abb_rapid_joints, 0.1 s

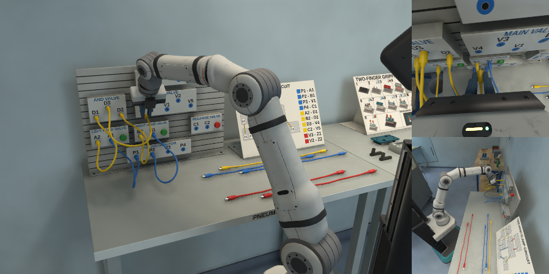R joints 28 22 72 -17 57 32, 620 -364 249, 33 -45 -83, -81 -58 0, 13. Torso joints 340. Base. Camera 149 679 606, 22 -90 -37, -97 -24 0
MoveAbsJ [28.3,21.6,71.8,-17.0,56.6,31.5], vmax, fine, tool0;
g_MoveTo 12.7;
Set_torso [340.5];
Set_base [0.0,0.0,0.0];

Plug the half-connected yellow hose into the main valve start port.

MoveAbsJ [28.7,23.3,69.3,-17.4,56.6,31.1], vmax, fine, tool0;
g_MoveTo 0.4;
